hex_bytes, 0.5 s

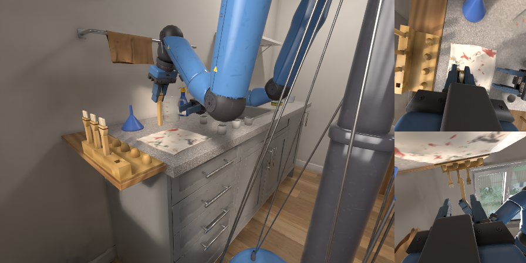R -51 163 830, -69 14 -71, 72 2 -70, 47. L -153 97 729, -31 91 28, 67 0 75, 17. Base. Camera 1199, 0 31 95, 100 -1 0

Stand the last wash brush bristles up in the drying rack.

900901632939BE17996266A64FD76F800800800FF1800800800
